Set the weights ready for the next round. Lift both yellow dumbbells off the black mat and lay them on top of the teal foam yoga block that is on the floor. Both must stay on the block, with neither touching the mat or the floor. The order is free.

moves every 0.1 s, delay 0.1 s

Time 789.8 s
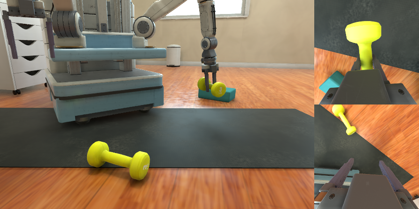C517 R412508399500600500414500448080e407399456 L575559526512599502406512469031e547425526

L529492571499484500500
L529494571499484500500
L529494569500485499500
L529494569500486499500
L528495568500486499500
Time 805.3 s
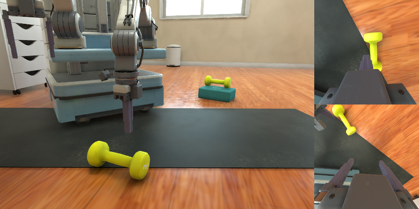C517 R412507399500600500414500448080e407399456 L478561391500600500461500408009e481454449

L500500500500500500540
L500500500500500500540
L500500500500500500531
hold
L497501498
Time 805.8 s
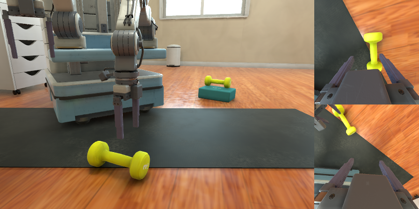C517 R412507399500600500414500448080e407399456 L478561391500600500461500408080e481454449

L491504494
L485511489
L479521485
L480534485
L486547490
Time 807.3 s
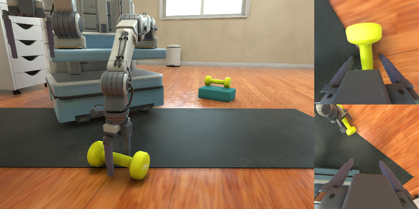C517 R412507399500600500414500448080e407399456 L471588385500600500461500408080e477483446

L500500500500500500460
L500500500500500500460
L500500500500500500460
L500500500500500500465
hold
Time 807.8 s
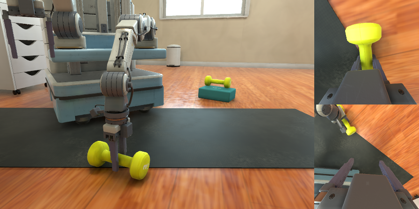C517 R412507399500600500414500448080e407399456 L471588385500600500461500408031e477484446

L500500500
hold
hold
hold
L500493500
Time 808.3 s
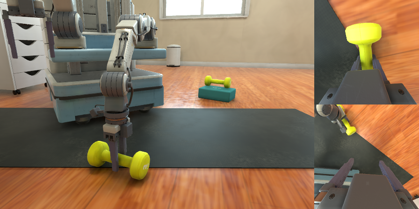C517 R412507399500600500414500448080e407399456 L471588385500600500461500408031e476484446

L500486500
L500473500
L501460498
L505449501
L510443506
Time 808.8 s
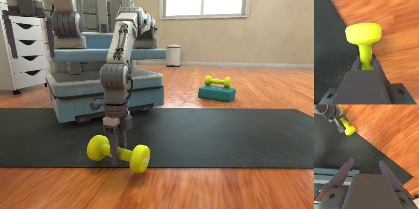C517 R412507399500600500414500448080e407399456 L471579386500600500461500408031e477474446

L514446510
L516453512
L516466512
L513475510
L508483507
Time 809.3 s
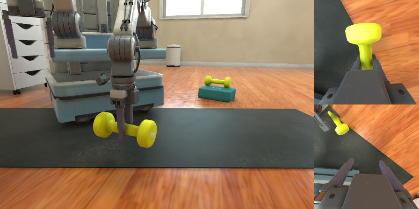C517 R412507399500600500414500448080e407399456 L477563390500600500461500408031e480455449

hold
hold
hold
hold
L506494504
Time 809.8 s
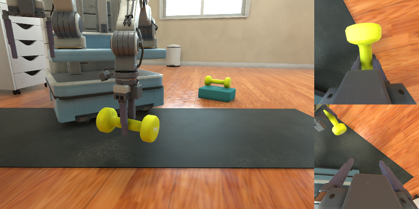C517 R412507399500600500414500448080e407399456 L478561391500600500461500408031e481453450

L512492509
L520490516
L527488523500501500500
L534486531
L541484538
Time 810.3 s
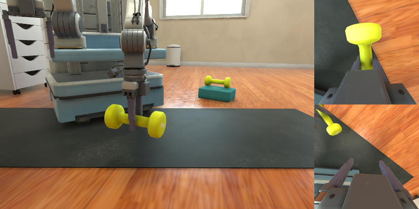C517 R412507399500600500414500448080e407399456 L486559398500600500460500408031e485446452

L546484545501501500500
L549484549501502500500
L550485553
L549485554500502500500
L548486556
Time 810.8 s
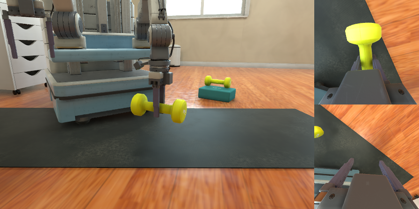C517 R412507399500600500414500448080e407399456 L505555418500600500458500409031e497432461

L548487556500502500500
L547488557
L547489557501502500500
L546489558
L545490559501502500500
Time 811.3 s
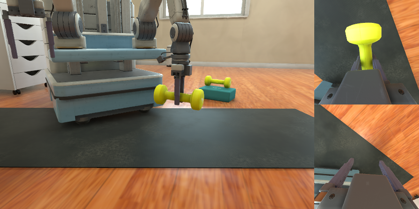C517 R412507399500600500414500448080e407399456 L524551441500600500456499410031e510423472

L544491560501502500500
L544492560
L543493560501502500500
L543492561501502500500
L542493561500502500500
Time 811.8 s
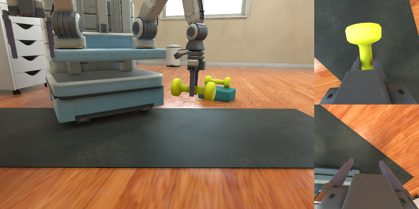C517 R412507399500600500414500448080e407399456 L541549465500600500453500412031e522418486

L542492562500502500500
L541493562501502500500
L540493562501502500500
L540493563501502500500
L539492563
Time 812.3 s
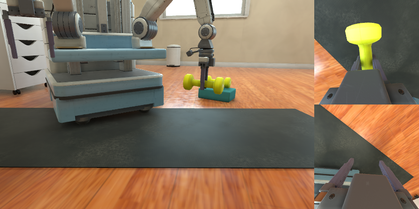C517 R412507399500600500414500448080e407399456 L558548490499600500450500413031e533416503

L539492564500502500500
L538492564
L539493564501502499500
L537493565501502500500
L537493565501502499500
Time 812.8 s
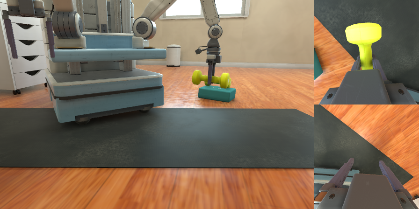C517 R412507399500600500414500448080e407399456 L573546516500600500448500415031e539417521

L536493566500502500500
L536493566500502500500
L535493567
L534493567501502500500
L533494568
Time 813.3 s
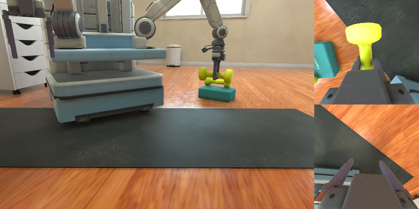C517 R412507399500600500414500448080e407399456 L586545543499600500445499416031e544422537

L532494568501502499500
L532495569500502499500
L530495569
L529496569
L526496566501501500500
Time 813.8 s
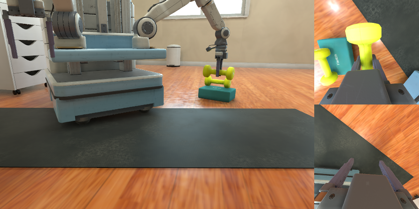C517 R412507399500600500414500448080e407399456 L598545571499600500443499418031e548431552

L523497563501502499500
L519497555
L515497548
L511497537
L508497527500500500500
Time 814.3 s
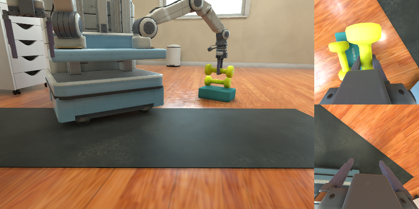C517 R412507399500600500414500448080e407399456 L605545593500600500442500419031e550443564

L505496516
L503496508
hold
hold
hold
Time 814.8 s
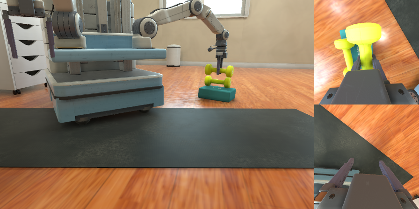C517 R412507399500600500414500448080e407399456 L606546597500600500442500419031e550446566

L500501500
L500507499
L500517499500501500500
L500524499
L501531499
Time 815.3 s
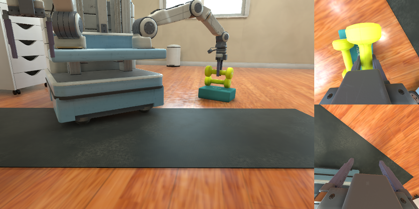C517 R412507399500600500414500448080e407399456 L606551597500600500441500419031e551450566

L500534500
L500533500
L500528500
L500520500
L500514500
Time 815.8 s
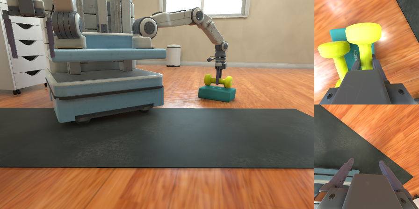C517 R412507399500600500414500448080e407399456 L606565596500600500441500419031e554459568

L500510500
L501507500
L500503500
L500500500
hold
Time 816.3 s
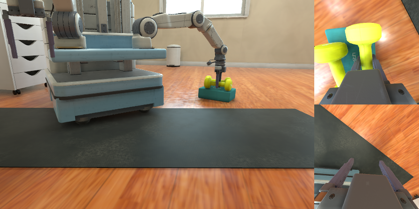C517 R412507399500600500414500448080e407399456 L606569596500600500441500419031e554462568

hold
L499503500500500500515
L499503500500500501514
hold
hold
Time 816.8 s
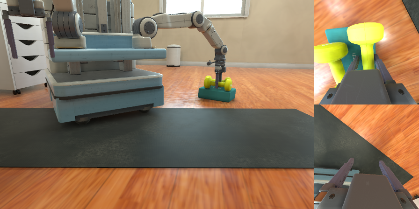C517 R412507399500600500414500448080e407399456 L606570597500600500441500419046e554463568

L500501499500500500500
hold
L500500500
hold
hold
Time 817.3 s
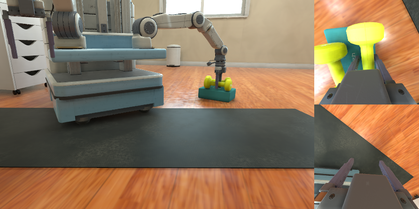C517 R412507399500600500414500448080e407399456 L606570596500600500441500419045e554463568

hold
hold
L500491500500500500535
L500482500
L500467500
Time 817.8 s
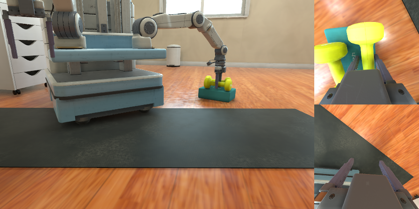C517 R412507399500600500414500448080e407399456 L606568597500600500441500419077e554461568

L500456500
L500443500
L500435499
L500435500
L500441500
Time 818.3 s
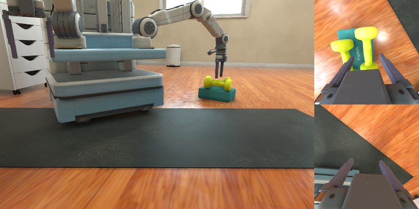C517 R412507399500600500414500448080e407399456 L606546597500600500441500419080e550446566

L499454500
L500466500
L500479500
hold
hold
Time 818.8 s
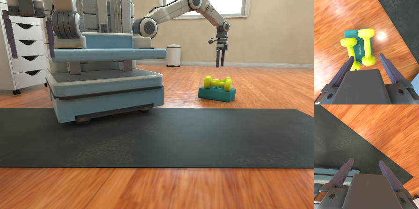C517 R412507399500600500414500448080e407399456 L606533597500600500441500419080e547439564

hold
hold
hold
hold
hold
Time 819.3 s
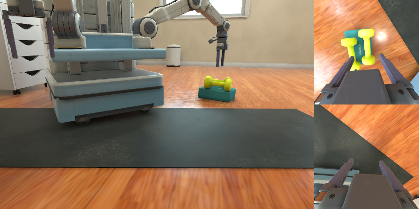C517 R412507399500600500414500448080e407399456 L606532597500600500441500419080e547439564

hold
hold
hold
hold
hold
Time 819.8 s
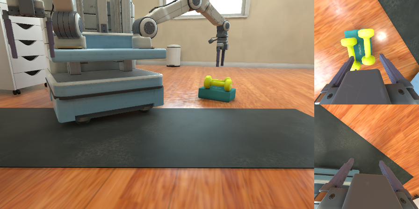C517 R412507399500600500414500448080e407399456 L606532597500600500441500419080e547439564

hold
hold
hold
hold
hold
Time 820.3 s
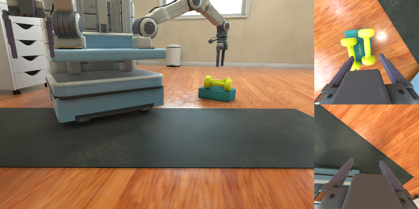C517 R412507399500600500414500448080e407399456 L606532597500600500441500419080e547439564

done
